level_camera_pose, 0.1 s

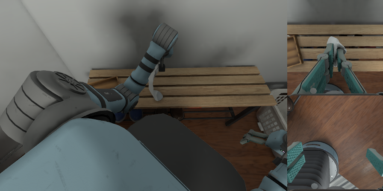R 444 588 89, 0 100 0, 72 0 -69, 120. L 63 486 480, 0 88 48, 100 -1 2, 6. Camera 1238, -1 86 50, 100 1 0
R611647272500600500572500431120 L516621370500588548600499502006

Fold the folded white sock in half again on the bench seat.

L508629368499588547600500503007
